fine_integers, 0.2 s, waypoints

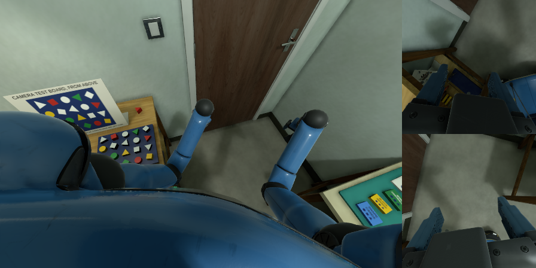R 563 -371 905, 34 -23 -91, -54 -84 2, 94. L 525 137 884, 32 18 -93, -53 -77 -34, 70. Base. Camera 95 17 1515, 48 13 -87, 25 -97 0
56309,-37063,90497,28305,-8184,6017,9400,52470,13657,88390,-26943,8832,-3681,7024,0,0,0

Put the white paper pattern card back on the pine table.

56306,-37049,90509,28305,-8183,6025,9400,49655,9455,89360,-28042,8623,-5063,7025,-17,9,-5
